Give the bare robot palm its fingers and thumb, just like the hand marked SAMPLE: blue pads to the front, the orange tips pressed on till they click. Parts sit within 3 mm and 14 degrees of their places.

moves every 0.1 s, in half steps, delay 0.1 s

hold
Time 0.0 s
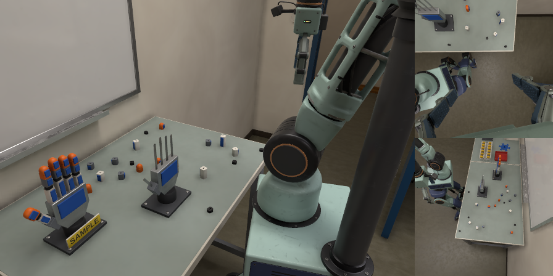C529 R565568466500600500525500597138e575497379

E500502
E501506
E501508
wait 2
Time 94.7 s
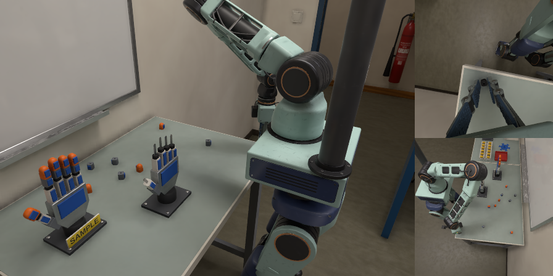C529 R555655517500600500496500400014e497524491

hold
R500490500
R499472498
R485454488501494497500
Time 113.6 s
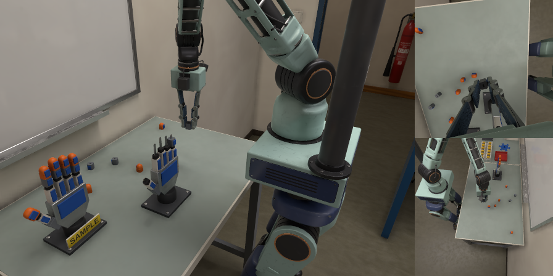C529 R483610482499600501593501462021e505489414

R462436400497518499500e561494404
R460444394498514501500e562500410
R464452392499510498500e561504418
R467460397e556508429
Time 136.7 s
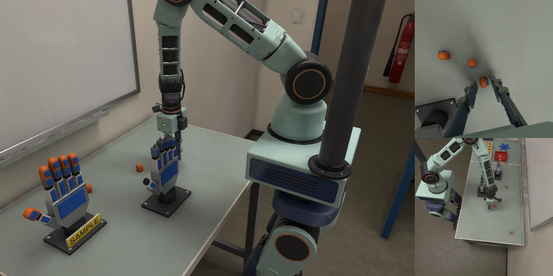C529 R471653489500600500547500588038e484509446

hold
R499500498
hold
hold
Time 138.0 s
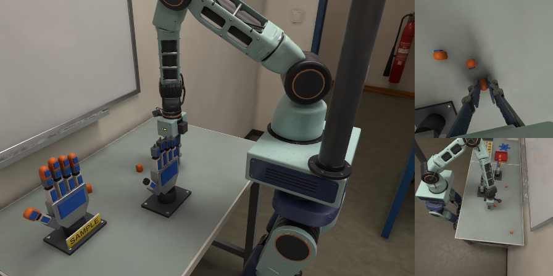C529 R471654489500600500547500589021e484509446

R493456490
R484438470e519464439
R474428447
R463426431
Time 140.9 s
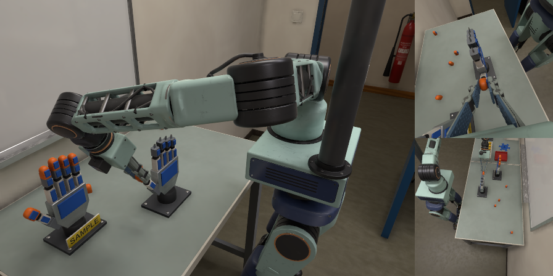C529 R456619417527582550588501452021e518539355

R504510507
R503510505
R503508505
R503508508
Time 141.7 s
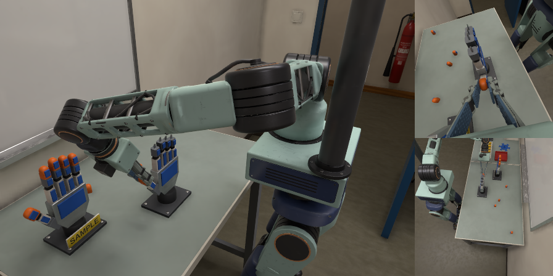C529 R457622419527582551588500452021e518542355

R504512509e497508499
R505516511
R500500500
R500498500
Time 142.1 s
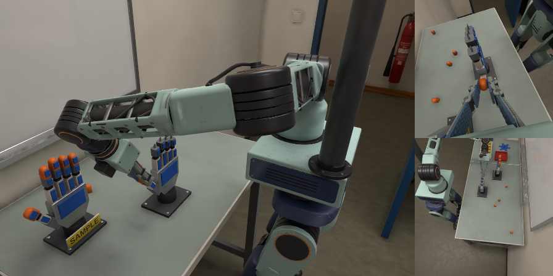C529 R457623419527582550588500452021e517542355

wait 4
R500496500
R500494500
hold
hold
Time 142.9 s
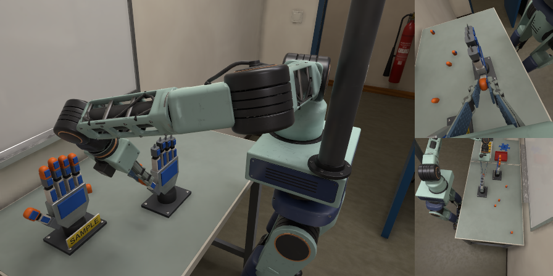C529 R457623420528582550587500452021e517542355

R500500500500500500500
hold
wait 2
R500500500500500500517
hold
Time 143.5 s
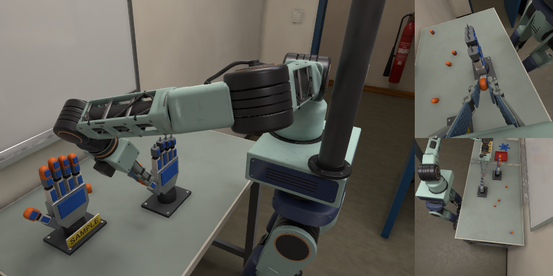C529 R457623420528582550587500451021e517542355

hold
R502500499
hold
hold
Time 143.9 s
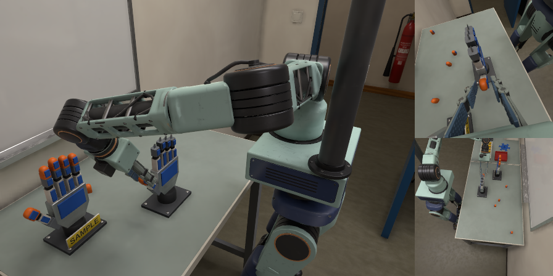C529 R457623420528582550587500451038e517542355

R498494497
R492478488
R481460486498500501500
R466448499492502506500
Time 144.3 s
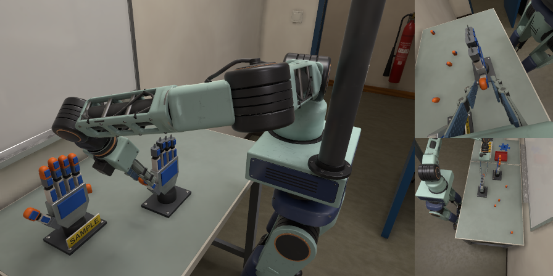C529 R456619418528582550587500451038e517539356

R453450527484504508500
R442462561476506514500e445450551
R444484588471506517500e437450564
R459514604471506517500e434458571
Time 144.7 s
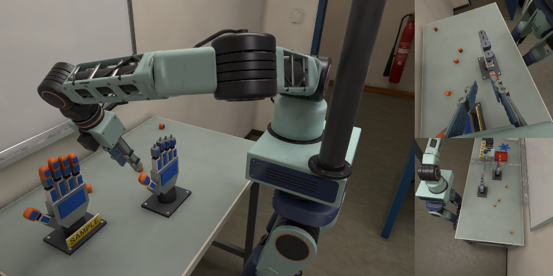C529 R445610426522590537586500449038e506529366

R474538609475504517500
R489554606480504513500
R496562602482504512500
R499566599485504513500e442500575
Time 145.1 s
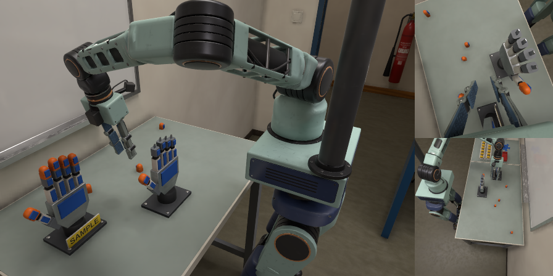C529 R440618449514597519584499445038e492524383

R501568603485504513500e440508583
R502568600485502513500e443510594
R502566593485502513500e449512599
R501560581486502512500e457518594
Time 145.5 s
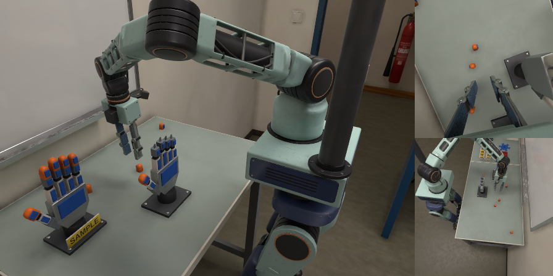C529 R440632469506599508583499444038e482526398

R500556565489502509500
R501546533
R501534509
hold
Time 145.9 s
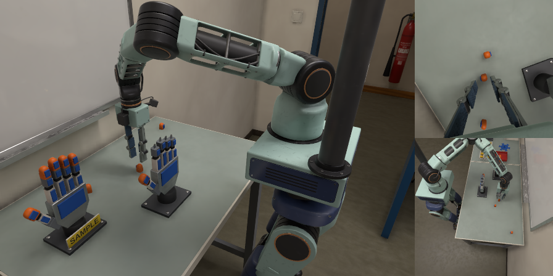C529 R440645483501600500582499443038e474531415

R500504500
hold
hold
R500518500
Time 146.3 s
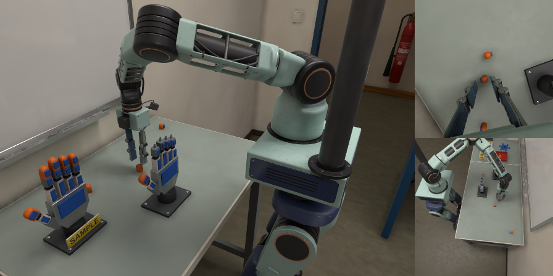C529 R440646483500600500582500443038e474531415

R500536500
R500544500
R500538500
R502524499e496518501
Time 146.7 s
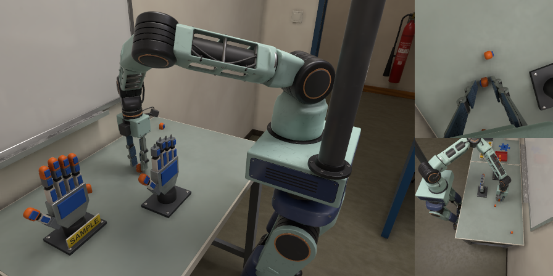C529 R440654483501600500582500443038e473536416

Re499506498
hold
hold
R500500500500500500462
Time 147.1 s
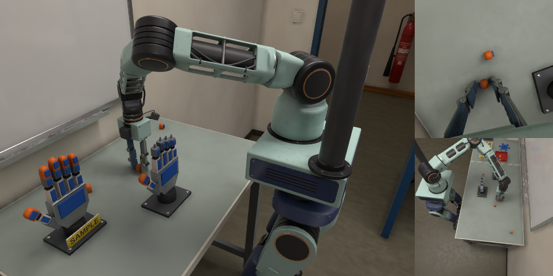C529 R440655483500600500582500443038e472537416

hold
hold
hold
hold
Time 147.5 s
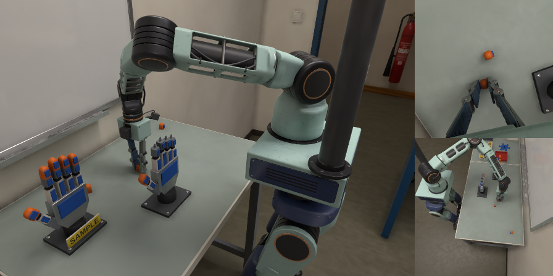C529 R440655482500600500582500443021e472537416

hold
R500498500
R500482500
R502464499500496500500
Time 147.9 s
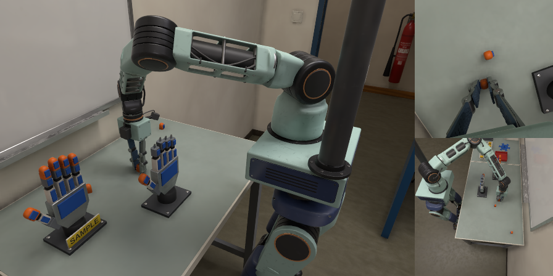C529 R440653483500600500582500443021e473536416

R510444493500478500500e516460484
R518430488500458500500e523446480
R527426482499442498500e529434483
R532426479499430498500e536428485
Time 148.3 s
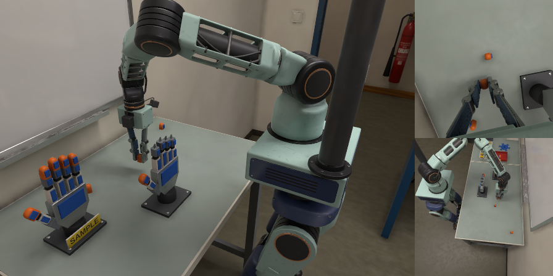C529 R444639480499600501595501468021e478524412

R533430478499426498500e540430488
R533428478499426498500e545428489
R534430479499428498500e548430492
R533434480501428497500
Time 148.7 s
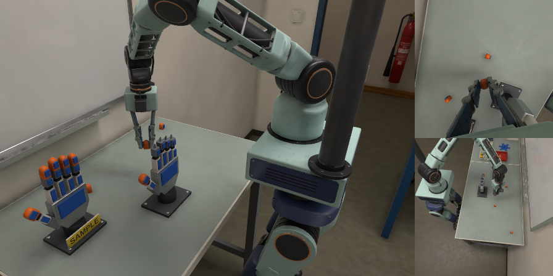C529 R452624475499600500597501523021e488507409

R530440480501426497500
R528444477501424497500
R525450476499426498500e555446504
R522458476499428498500e551454504
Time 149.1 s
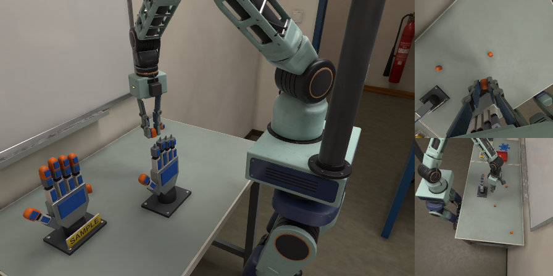C529 R458611470499600501570500571021e501493410

R521464474499428498500e552456509
R519470475499428498500e552458513
R519472475500426500500e553462515
R519472475500426500500
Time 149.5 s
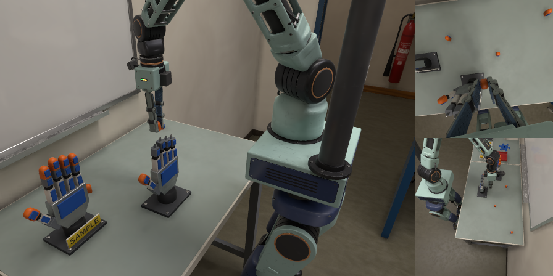C529 R462604465499600500522500598021e513484412

R519470475501428497500
R518472473501428497500
R520474472500426500500
R523476473500426500500e555472528
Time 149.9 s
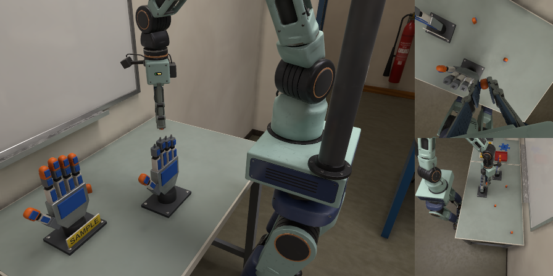C529 R466599460500600501474499596021e522478416

R523482473499426498500e548478525
R523490470499428498500e545482528
R523496470499434498500e539484526
R521500474500442500500e531488520
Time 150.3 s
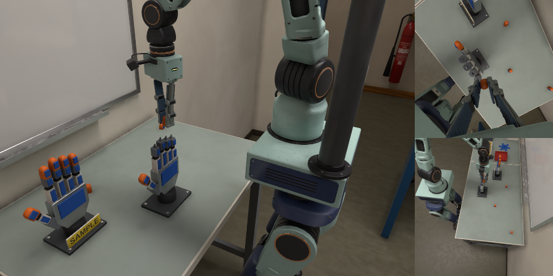C529 R472595453500600500423500564021e536472424

R513514484500462500500
R508524490499482498500
R502518496
hold
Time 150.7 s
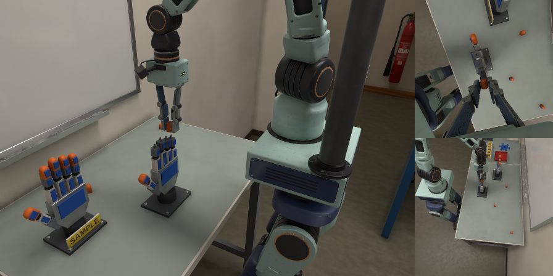C529 R474599450500600500413500549021e535472424

hold
hold
R500502500
R500506500
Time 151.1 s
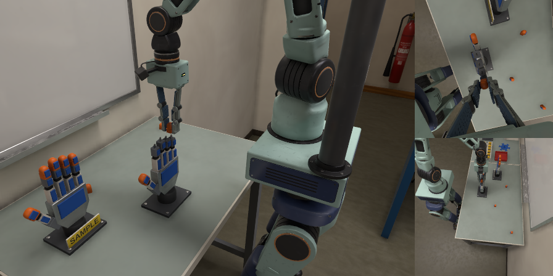C529 R474599450500600500413500549021e535472424

R501508502
R501510502
R500512500499500503500
R500512500
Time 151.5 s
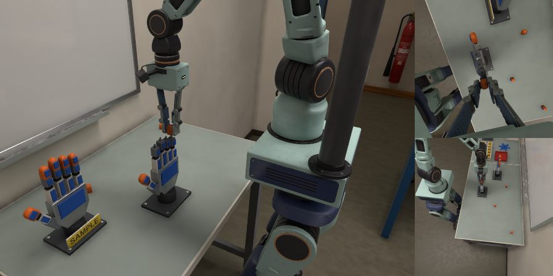C529 R474601451499600500413500549021e534472423

R500512500
R500512500
R500510500
R500510500
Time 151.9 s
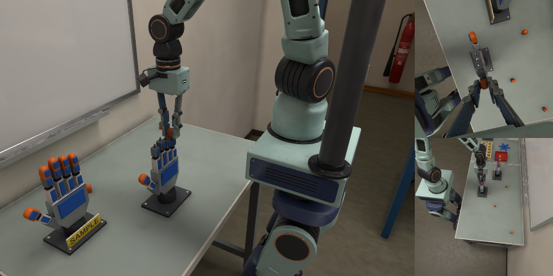C529 R474604451499600500413499549021e532473423

R500512500
R500514500
R500518500
R500500500
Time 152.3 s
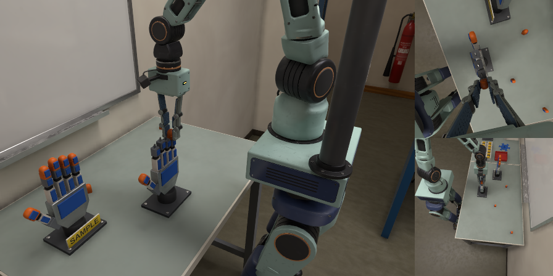C529 R474604451499600499413499549021e531473422

hold
hold
hold
hold
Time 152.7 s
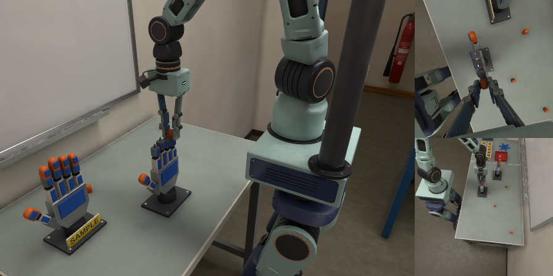C529 R474604451499600499413500549021e531473423

hold
R500496500
R500494500
hold
hold
R502500499
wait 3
R502500499500500500517
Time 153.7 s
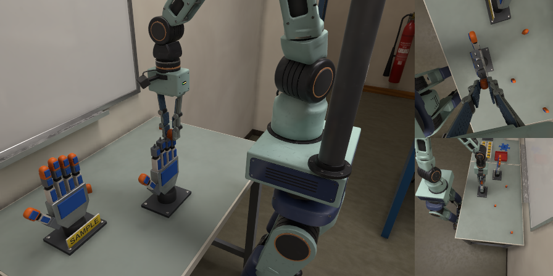C529 R474604451499600499413499549021e531473423

hold
R500500500
hold
R498492501
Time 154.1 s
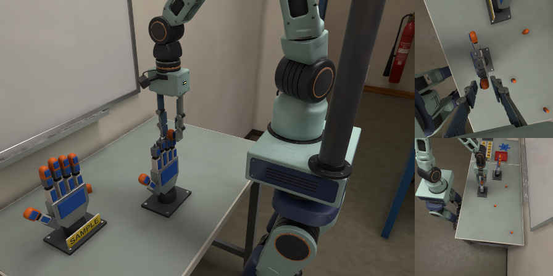C529 R474604450499600499413500549038e531473423

R500474500
R501458509
R503454534
R499474559
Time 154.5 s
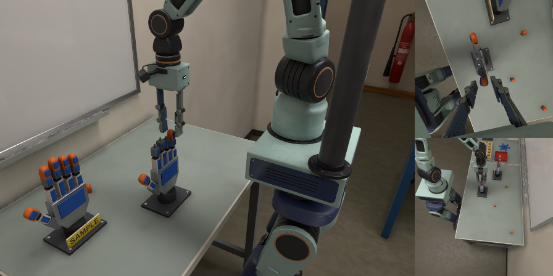C529 R474598452499600499413499549038e537471427

R489522577
R476564583502502499500
R469586579
R465592569500502500500e379560516
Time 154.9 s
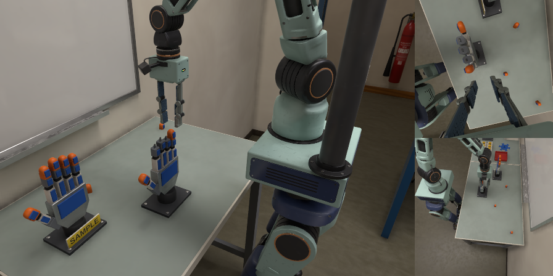C529 R471604468500600500413500550038e518478427

R463594563500502500500
R459596561503502501500
R459598561
R461594557501502502500e426574552
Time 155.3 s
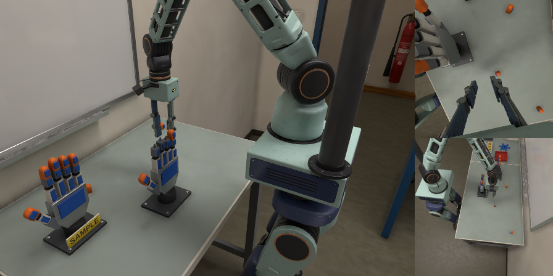C529 R463625482501600500414501551038e496494435

R467584548e442568546
R476572536502502503500e456556539
R486556519e472538526
R493534504e486522514
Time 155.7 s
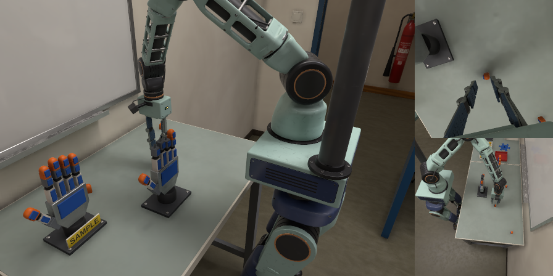C529 R457643492501600500414501552038e485506444

R498516501
hold
hold
R499518498500498500500
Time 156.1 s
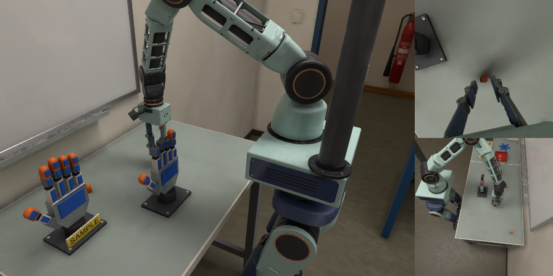C529 R456646492500600500415500552038e485507444

R498536497
R499542498500498500500
R500536500
R502522499
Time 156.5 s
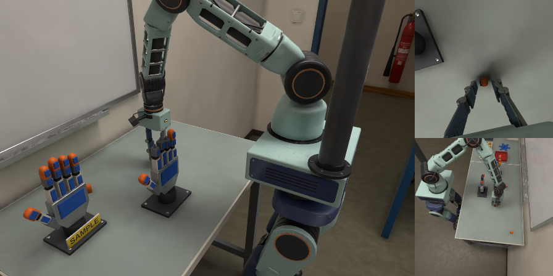C529 R456653492500600500414500551038e482512447

R499508498
hold
hold
R501500502498500501462
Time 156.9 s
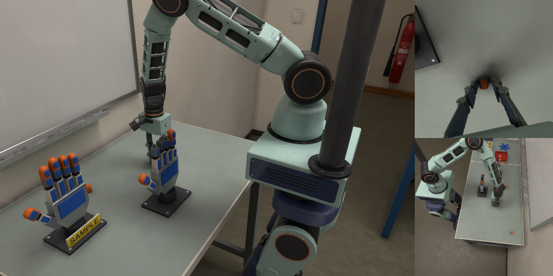C529 R456655492500600500414500551038e482513448

hold
R500500500500500500500
hold
hold
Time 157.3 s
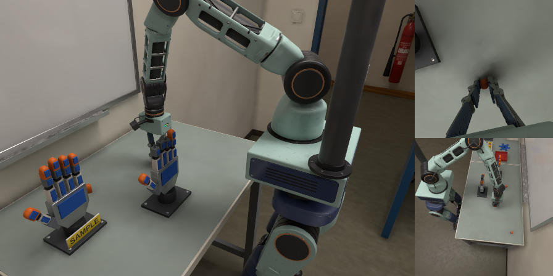C529 R456655492500600500414500550022e482513448

hold
R501496502
R500482500
R502464499e511478481
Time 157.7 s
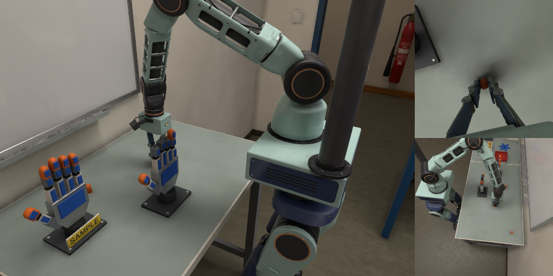C529 R456653492500600500414500550021e482512448

R508440490
R513422477
R520406469
R527398461e560428445
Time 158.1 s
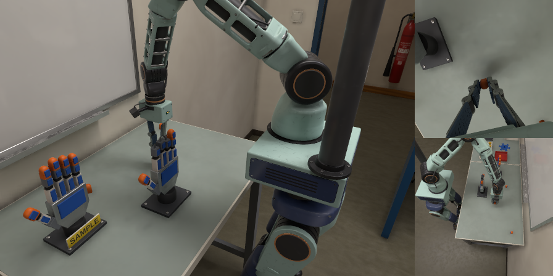C529 R459637488499600500414499550021e490499441

R529396457499498498500e567430443
R528394455
R529396457
R529400454
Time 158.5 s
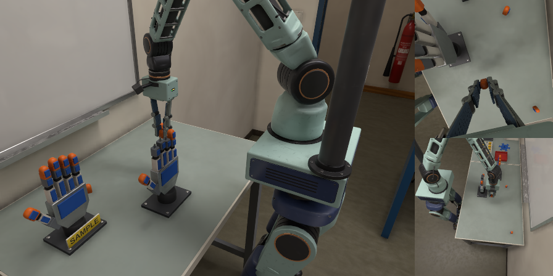C529 R465614478498600500413499550021e508484430

R529402442
R529410432499498498500e608450478
R525432416
R518456401
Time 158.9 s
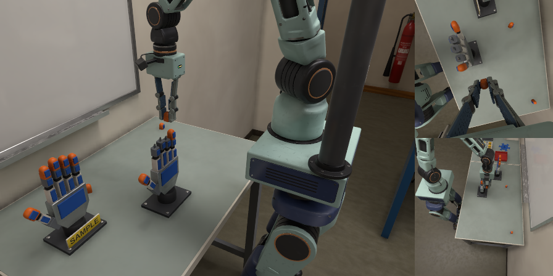C529 R471595464498600500413499549021e531473426

R505480400
R494502415
R489518445
R494526473
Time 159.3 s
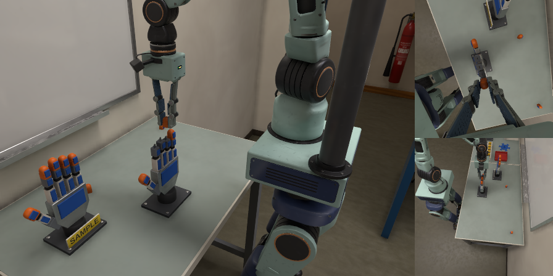C529 R471594446500600500413500549021e538471425

R500518493
R500506500
R500500500
hold
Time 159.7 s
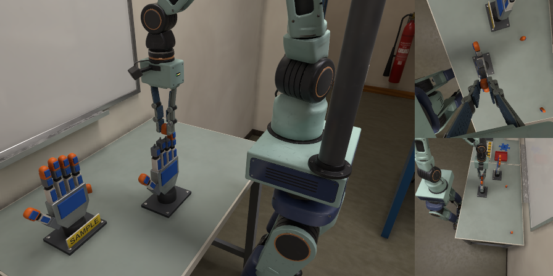C529 R471597445499600499413500549021e536472424

hold
R500504500
R500510500502498499500
R500512500
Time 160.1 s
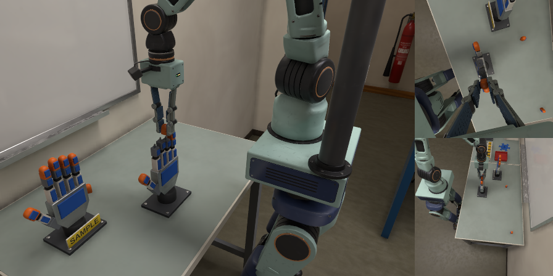C529 R471598445500600500413500549021e535472423

R500512500500500500500
R500512500
R500512500
R498510501
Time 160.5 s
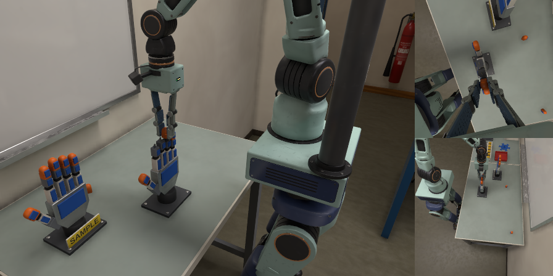C529 R471601445500600500413500549021e533473422

R500510500
R500510500
R500512500
R500514500
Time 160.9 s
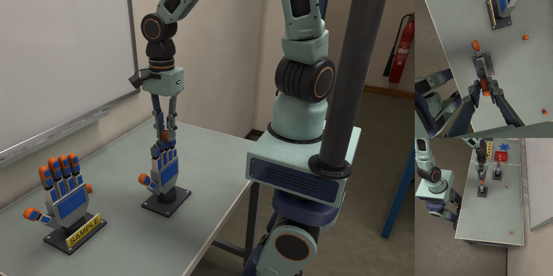C529 R471602445499600500413500549021e532473421

R498500501
hold
hold
hold
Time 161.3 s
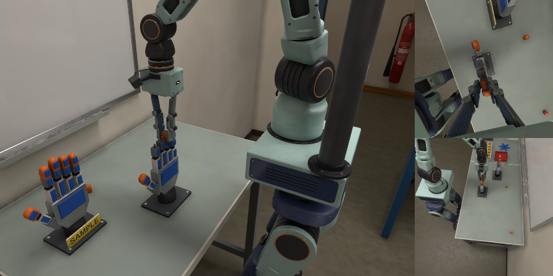C529 R471602445500600499413500549021e531473421

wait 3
R500498500
R500496500
hold
hold
R500500500500500500500
hold
hold
